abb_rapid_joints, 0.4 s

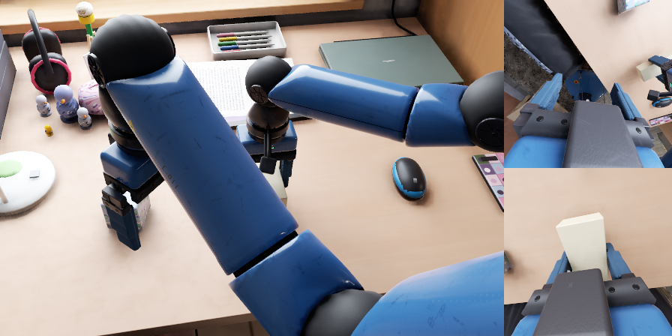R joints -6 19 64 -2 -82 51, 559 -196 821, 1 0 -100, -71 -71 0, 64. L joints -15 21 96 1 -116 15, 544 69 1016, 0 1 -100, 0 -100 -1, 94. Torso joints 790. Camera 232 330 1512, 38 -57 -73, -82 -58 2
T_ROB_R: MoveAbsJ [-5.5,19.1,64.3,-1.5,-82.4,50.7], vmax, fine, tool0;
T_ROB_R: g_MoveTo 64.1;
T_ROB_L: MoveAbsJ [-14.8,20.6,96.4,0.9,-115.9,15.2], vmax, fine, tool0;
T_ROB_L: g_MoveTo 94.0;
Set_torso [790.4];

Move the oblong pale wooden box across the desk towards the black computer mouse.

T_ROB_R: MoveAbsJ [-5.6,18.6,67.2,-1.6,-85.0,50.8], vmax, fine, tool0;
T_ROB_R: g_MoveTo 54.3;
T_ROB_L: MoveAbsJ [-14.8,20.5,96.5,0.9,-115.9,15.2], vmax, fine, tool0;
